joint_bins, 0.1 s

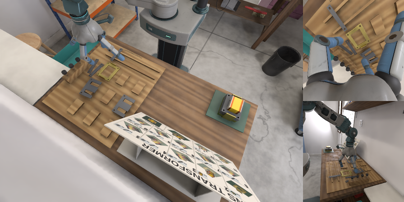R joints 76 -84 21 103 0 56 -2, 481 -108 124, 0 0 -100, 98 18 0, 83, tips 0 -51 157, 125 0 138, 0 50 157, -124 0 138. Torso joints 591. Base. Camera 758 335 617, -37 -21 -91, -51 86 1

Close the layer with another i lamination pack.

130 135 137 126 128 121 119 132 128 128 128 128 128 128 128 128 128 128 128 128 128 128 128 128
